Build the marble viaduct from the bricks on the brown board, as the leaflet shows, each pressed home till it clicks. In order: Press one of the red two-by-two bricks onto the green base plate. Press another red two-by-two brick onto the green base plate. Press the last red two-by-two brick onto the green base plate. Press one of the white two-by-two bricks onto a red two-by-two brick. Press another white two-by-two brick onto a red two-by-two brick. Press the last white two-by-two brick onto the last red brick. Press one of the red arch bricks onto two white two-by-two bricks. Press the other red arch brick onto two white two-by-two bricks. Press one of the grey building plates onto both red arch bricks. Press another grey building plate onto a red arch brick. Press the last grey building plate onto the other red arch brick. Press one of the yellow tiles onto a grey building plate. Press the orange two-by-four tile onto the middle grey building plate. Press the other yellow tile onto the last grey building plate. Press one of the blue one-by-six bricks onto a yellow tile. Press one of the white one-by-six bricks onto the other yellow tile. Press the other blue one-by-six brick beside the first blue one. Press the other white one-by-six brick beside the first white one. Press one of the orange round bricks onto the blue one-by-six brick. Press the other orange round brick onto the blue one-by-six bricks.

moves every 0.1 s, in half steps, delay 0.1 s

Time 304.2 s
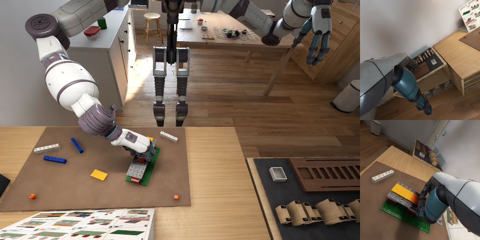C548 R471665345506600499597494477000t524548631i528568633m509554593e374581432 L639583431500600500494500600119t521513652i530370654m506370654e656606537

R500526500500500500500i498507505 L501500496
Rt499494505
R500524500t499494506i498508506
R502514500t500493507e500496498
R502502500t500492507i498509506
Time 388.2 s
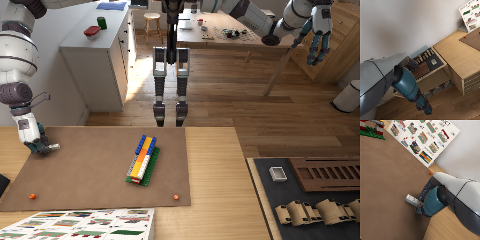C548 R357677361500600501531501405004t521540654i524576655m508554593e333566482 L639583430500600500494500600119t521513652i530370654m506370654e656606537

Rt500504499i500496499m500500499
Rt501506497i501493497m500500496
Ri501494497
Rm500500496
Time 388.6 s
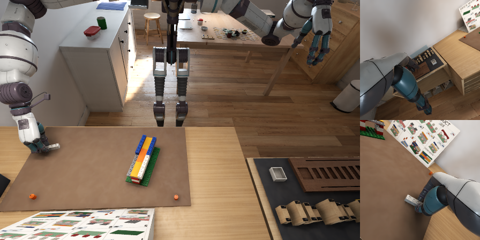C548 R357676361500600501531501405002t521542654i524574656m508554592e333566482 L639583430500600500494500600119t521513652i530370654m506370654e656606537

Rt501506499m500500496
hold
Rm500500496
R502498500
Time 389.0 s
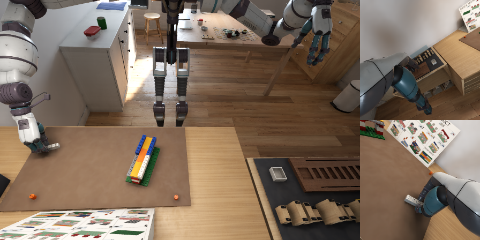C548 R357677361500600501531501405002t521542653i524573655m509554587e333566482 L639583430500600500494500600119t521513652i530370654m506370654e656606537

R504482499498498500500m500500497
R514466496498496500500
R541460489500488500500
R572462483500480500500
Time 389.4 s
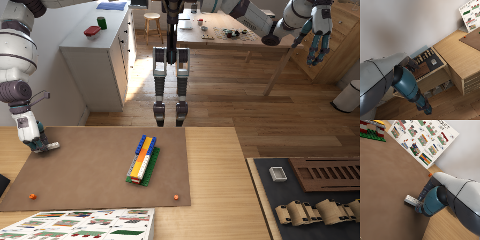C548 R359673361500600500533500406002t521542654i524573655m509554583e333565483 L639583430500600500494500600119t521513652i530370654m506370654e656606537

R594468476500476500500
R601474471500472500500
R603478471502472500500e522504449
R603478471502472500500e525502446
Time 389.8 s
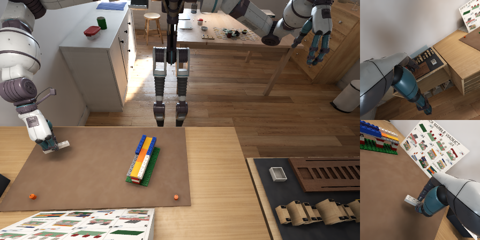C548 R377666356500600500549500413002t521542654i524573655m509554583e335566478 L639583430500600500494500600119t521513652i530370654m506370654e656606537

R603476471500472500500e527506446
R603478472500472498500e529510446
R604480474500472498500e533510443
R603478472500472500500e537510443
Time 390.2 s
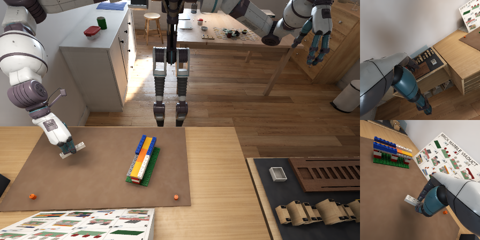C548 R399661350500600500566500425002t521542654i524573655m509554583e341567466 L639583430500600500494500600119t521513652i530370654m506370654e656606537

R603474471500470500500e541508440
R604480474500470498500e544510438
R605478472500472498500
R603476471500472498500
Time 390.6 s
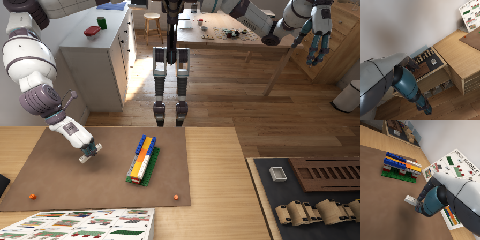C548 R421657345500600500581500441002t521542654i524573655m509554583e349569453 L639583430500600500494500600119t521513652i530370654m506370654e656606537

R603478472500472500500
R602478475500472500500e560504436
R600478475500474500500e562500437
R594482476500474500500e565506443
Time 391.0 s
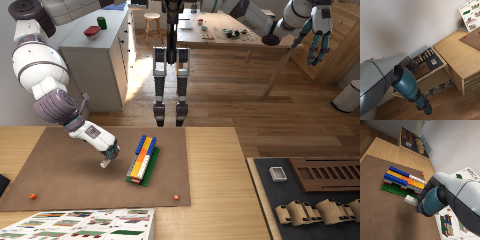C548 R441652339500600500590499456002t521542654i524573655m509554583e362571440 L639583430500600500494500600119t521513652i530370654m506370654e656606537

R578498480500478498500e559512454
R556514485500486498500
R529530492498492500500
R512530496
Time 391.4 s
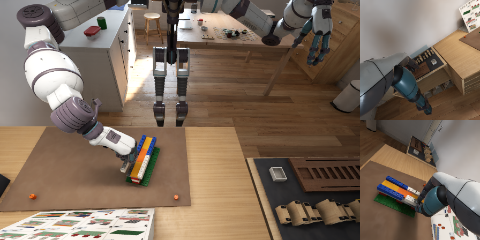C548 R461651334501600500596499474002t521542654i524573655m509554583e374573430 L639583430500600500494500600119t521513652i530370654m506370654e656606537

R500522500
R498512500
R500504500
R500504500
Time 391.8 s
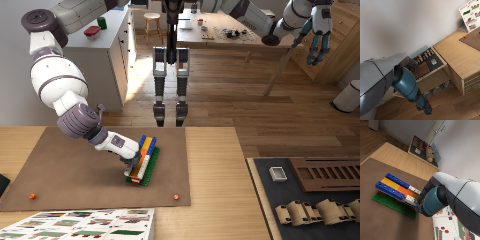C548 R462656334501600499597499475002t521542654i524573655m509554583e376576429 L639583430500600500494500600119t521513652i530370654m506370654e656606537

hold
hold
R500500500
hold
hold
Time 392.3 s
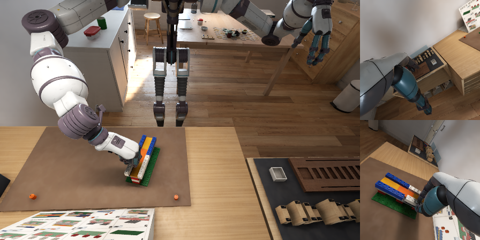C548 R462656334501600499597499475002t521542654i524573655m509554583e376576429 L639583430500600500494500600119t521513652i530370654m506370654e656606537

R500504502503502506500
R501506504503502510500
R502506504
R501508504
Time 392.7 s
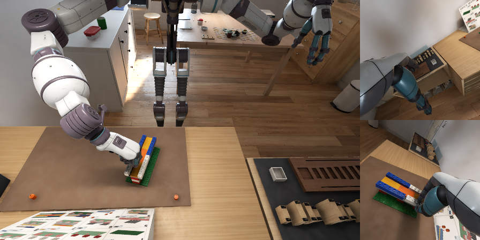C548 R462657334497600500597503474002t521542654i524573655m509554583e377575428 L639583430500600500494500600119t521513652i530370654m506370654e656606537

R500508502
R500504500
R502504500
R504504501
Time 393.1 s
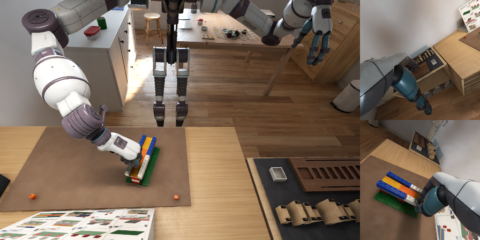C548 R462658335497600500597503474002t521542654i524573655m509554583e377575428 L639583430500600500494500600119t521513652i530370654m506370654e656606537

R506502503
R506502503502500500500
R504504501
R502506500t502507498i500496499m500501499
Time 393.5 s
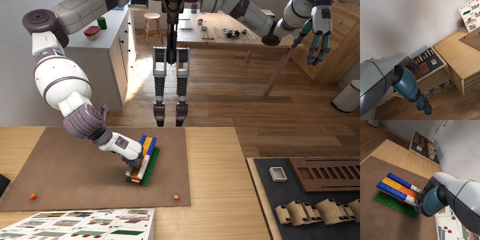C548 R463658335497600501597503474002t521541654i524573655m509554583e377575428 L639583430500600500494500600119t521513652i530370654m506370654e656606537

hold
hold
hold
R500502500t501503499i500497499
